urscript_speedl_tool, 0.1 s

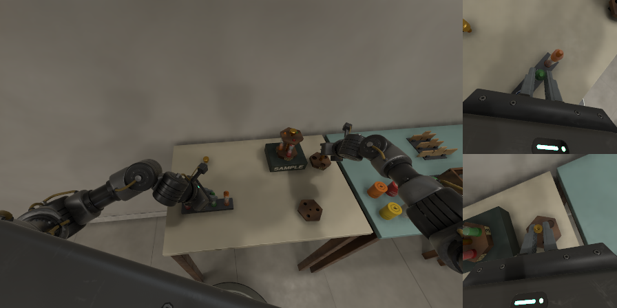R 408 670 556, 3 80 60, 100 0 -5, 13. L -71 659 338, 45 83 33, 59 0 -81, 19. Base. Head 15 51. Camera 754, 0 78 63, 100 0 0

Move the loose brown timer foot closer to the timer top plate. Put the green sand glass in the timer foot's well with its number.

speedl(in_tool([0.030, 0.002, -0.039, 0.00, 0.00, 0.00]), a=5) # right
rq_move(235) # right
speedl(in_tool([0.000, 0.000, 0.000, 0.00, 0.00, 0.00]), a=5) # left
rq_move(220) # left
set_base([0.000, 0.000, 0.00])
set_head([0.00, 0.00])
